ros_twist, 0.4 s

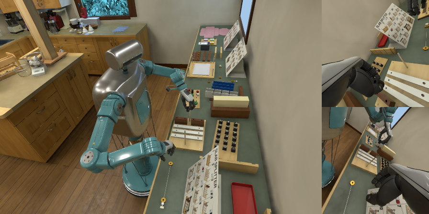R 374 -359 1073, 0 0 -100, 42 91 0, 32, tips 15 23 125, 21 71 126, 4 70 125. L 430 29 1087, 0 -1 -100, -85 52 0, 13, tips 15 -32 124, 21 -59 125, 4 -61 125. Base. Camera 566 -921 1893, -25 73 -63, 96 25 -9

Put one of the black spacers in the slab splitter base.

right_twist: {linear: {x: 0.000, y: 0.000, z: 0.000}, angular: {x: 0.00, y: 0.00, z: 0.00}}
right_gripper: {position: 0.033}
right_thumb: {thumb_x: 0.000, thumb_y: 0.000, thumb_z: 0.000}
right_index: {index_x: 0.000, index_y: 0.000, index_z: 0.000}
right_middle: {middle_x: 0.000, middle_y: 0.000, middle_z: 0.000}
left_twist: {linear: {x: 0.000, y: -0.196, z: -0.021}, angular: {x: 0.00, y: -0.01, z: -0.47}}
left_gripper: {position: 0.000}
left_thumb: {thumb_x: -0.001, thumb_y: -0.012, thumb_z: -0.005}
left_index: {index_x: -0.001, index_y: 0.007, index_z: -0.002}
left_middle: {middle_x: 0.002, middle_y: 0.005, middle_z: -0.003}
cmd_vel: {linear: {x: 0.000, y: 0.000}, angular: {z: 0.000}}
